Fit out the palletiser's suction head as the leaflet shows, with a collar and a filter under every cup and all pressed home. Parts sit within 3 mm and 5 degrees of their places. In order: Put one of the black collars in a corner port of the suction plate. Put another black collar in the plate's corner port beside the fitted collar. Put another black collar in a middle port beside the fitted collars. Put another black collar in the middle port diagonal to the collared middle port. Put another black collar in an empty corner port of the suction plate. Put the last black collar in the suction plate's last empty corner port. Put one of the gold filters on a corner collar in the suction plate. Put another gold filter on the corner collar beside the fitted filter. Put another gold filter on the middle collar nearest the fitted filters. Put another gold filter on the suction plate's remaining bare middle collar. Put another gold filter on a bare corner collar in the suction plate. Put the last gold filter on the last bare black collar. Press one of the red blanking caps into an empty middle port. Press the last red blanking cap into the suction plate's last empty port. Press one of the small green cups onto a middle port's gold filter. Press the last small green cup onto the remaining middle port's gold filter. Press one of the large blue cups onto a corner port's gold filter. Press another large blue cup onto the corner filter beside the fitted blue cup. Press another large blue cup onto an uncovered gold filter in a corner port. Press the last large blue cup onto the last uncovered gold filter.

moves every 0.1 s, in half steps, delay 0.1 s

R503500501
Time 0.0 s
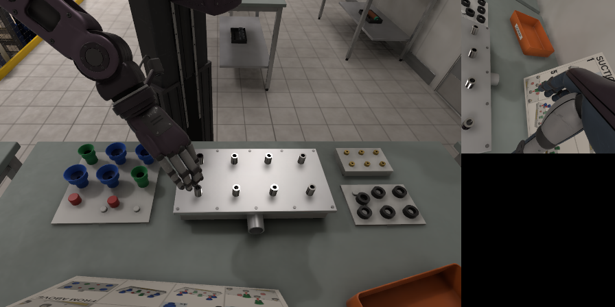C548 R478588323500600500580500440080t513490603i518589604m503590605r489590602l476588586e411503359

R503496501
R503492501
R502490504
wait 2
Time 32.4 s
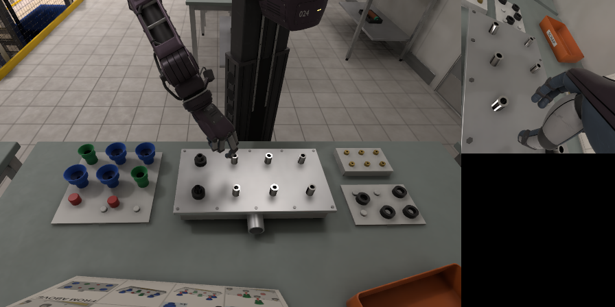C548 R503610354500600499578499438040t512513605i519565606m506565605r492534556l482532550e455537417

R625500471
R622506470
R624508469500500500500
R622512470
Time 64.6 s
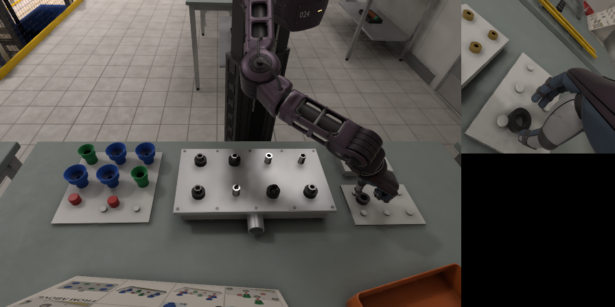C548 R591633338501600500600499494039t512513605i520565606m506566605r492534555l482533550e519577380

hold
R501510506
R500522509
R500530509
R499528507
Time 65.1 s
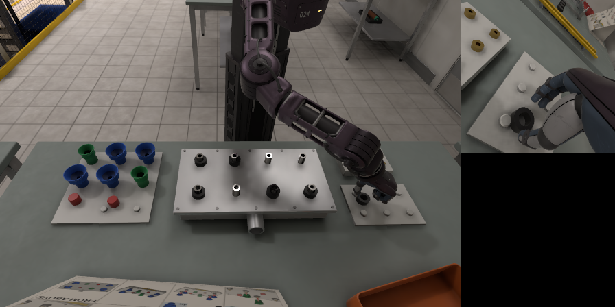C548 R591636339501600500600499494039t512513605i520565606m506566605r492534555l482533550e519578381

R501518506
hold
hold
Rt500506500i500494500m500495500
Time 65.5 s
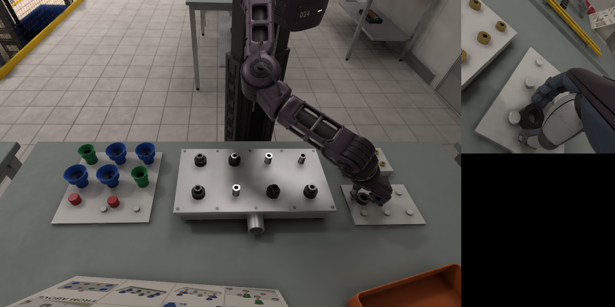C548 R591639340501600500600499494039t512513605i520565606m506566605r492534555l482533550e520579382

hold
Rm500495500
Rt501507499i500496499m500496499
Rt500501500i500499500m500499500
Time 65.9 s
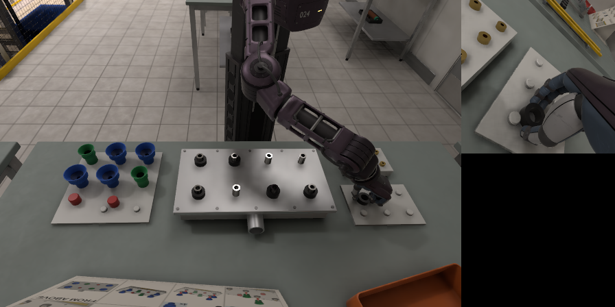C548 R591639340501600500600499494027t513520605i520559605m506560605r492534555l482533550e520579382

Rm500499500
hold
hold
R501486502
R499472503
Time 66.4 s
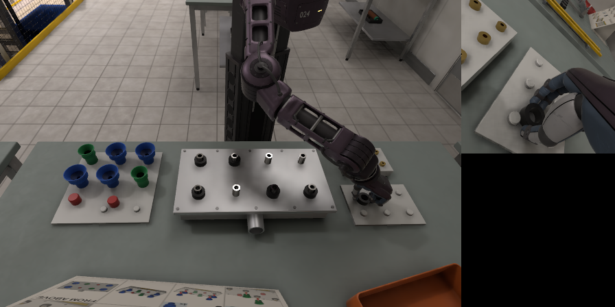C548 R591639340501600500600499494028t513519605i520559606m506560605r492534555l482533550e520579382

R492452506
R480440513
R459432525e431462493
R439430536m499499500
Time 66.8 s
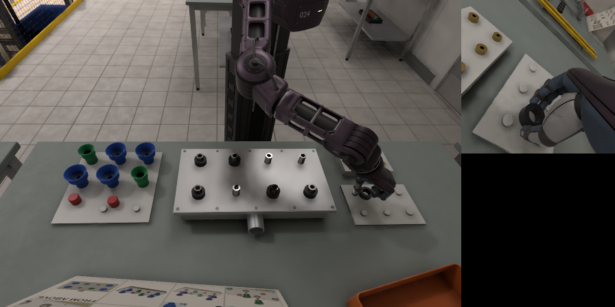C548 R589630341501600500600499494028t513519605i520559606m506560605r492534555l482533550e512574380

R421436544
R414448547
R409460551
R407468552
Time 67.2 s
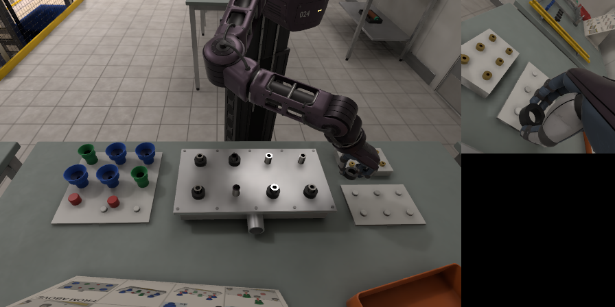C548 R574619349501600499600499493027t513519605i520559606m505559605r492534555l482533550e492567384

R409478551t500501499
R416482546m501499499
R434490538
R453496527
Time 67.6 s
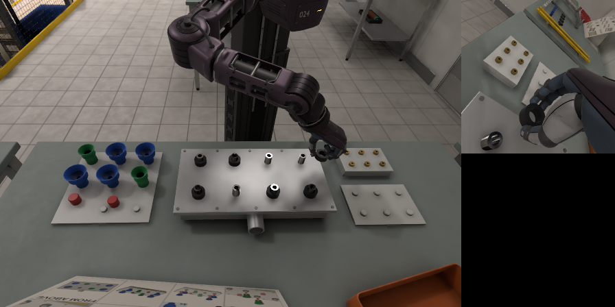C548 R557614358501600499600499494027t513519604i520559606m505559605r492534555l482533550e476560392

R476498515m500499500
Rt500502500
hold
hold
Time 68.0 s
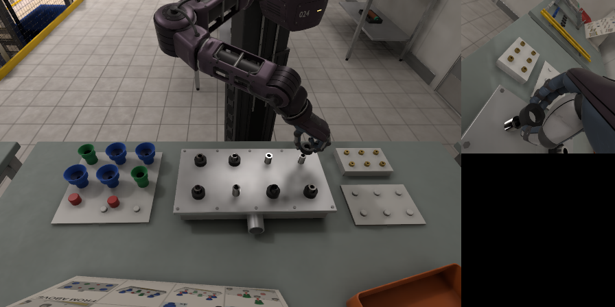C548 R552614360501600500600499494027t513519604i520559606m505559605r492534555l482533550e473559394

hold
R500506504
R499512507
R497518508t500502500m500499500
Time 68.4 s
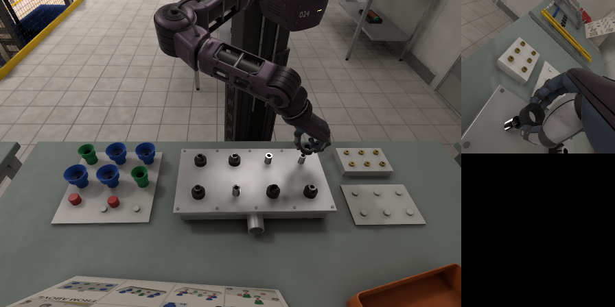C548 R552615360501600500600499494027t513519604i520559606m505559605r492534555l482533550e473559394

R499520507502500499500
R500522504
R502522504
R503526501
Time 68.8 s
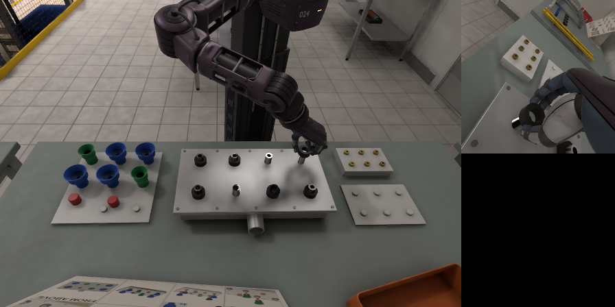C548 R551619361501600501600499494027t513520604i520559606m505559605r492534555l482533550e473560394

R501532502
R501536502
R501534502t500501501
R503520501i501500499
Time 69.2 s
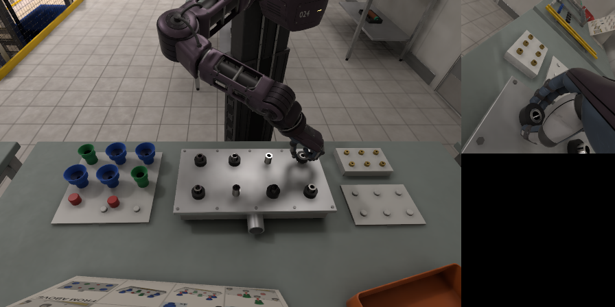C548 R551625361501600501600499494027t513520604i520559606m505559605r492534555l482533550e474563394

R503508501
Rt500502500
Rt500502499
Ri499500501
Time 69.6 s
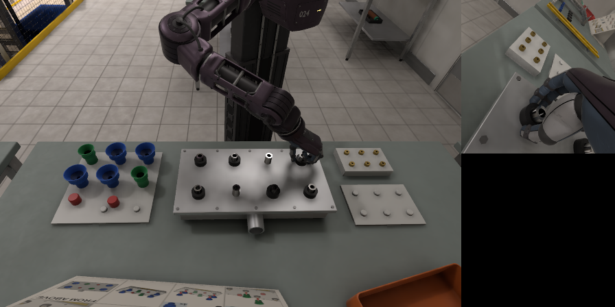C548 R551626361501600501600499494028t513519605i520560605m505559605r492534555l482533550e475563394

R501502502t500500499i499502501m500501500
R501498502t500499499m500502499
Rt500495500i500505500m500506500
Rm500505500
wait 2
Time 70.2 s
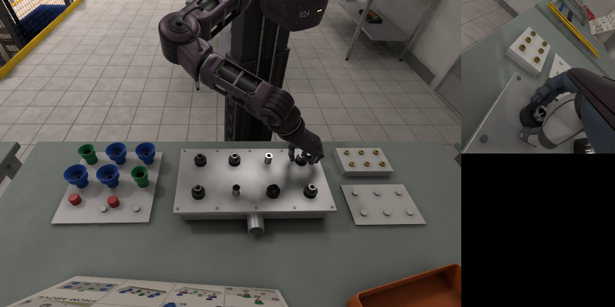C548 R551626361501600501600499494037t513515605i520565606m505565605r492534555l482533550e474563394

R501488502
R501472502
R505456502t500506500i500494500m500495500
R510448502500502500500
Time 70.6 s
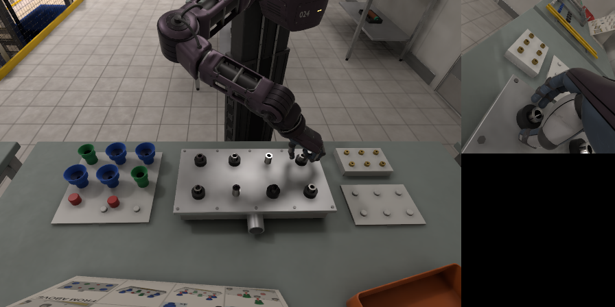C548 R551622361501600501600499494036t513515605i520564606m505564605r492534555l482533550e474561394

R526452504500510500500t500506500i500494500m500495500
R548466505501518502500t500504500i500496500m500495500
R574484509500528500500t501509498i500495499m500496499e537514475
R594504510498534501500t500501500i500499500m500498500e555528467
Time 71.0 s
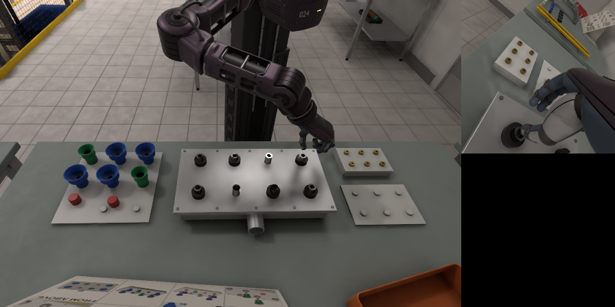C548 R559615362501600501599499483021t513523604i520556605m505557605r492534555l482533550e477562392

R603520511498538501500
R606532512500540500500
R602542512500540500500
R593550513498536501500
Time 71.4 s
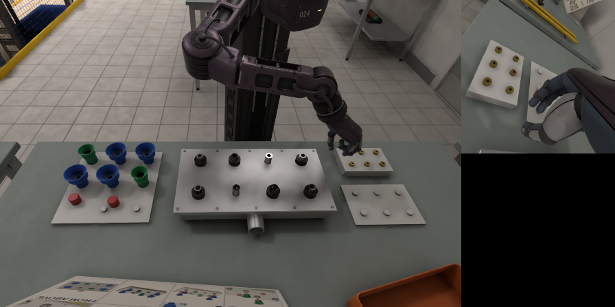C548 R579621364500600501591500459022t513522605i520557606m505557605r492534555l482533550e492571386

R577550511498530501500
R554544509497520499500
R531532506499512498500
hold
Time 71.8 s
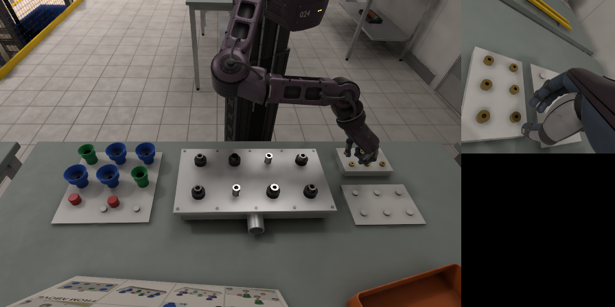C548 R591629365501600500584500445022t513522605i520557606m505557605r492534555l482533550e504580385

hold
hold
R501512506
R502524510
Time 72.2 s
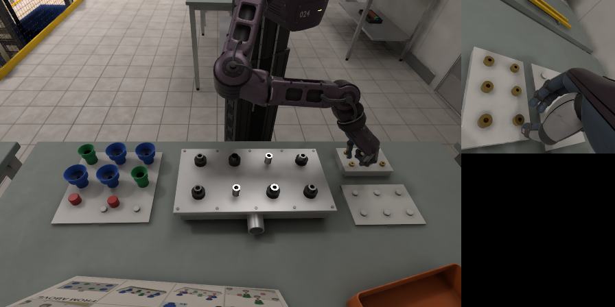C548 R591630365501600500583499445022t513522605i520557606m505557605r492534555l482533550e504581386

R504532509
R503528507498500501500
R502518505
R502508504
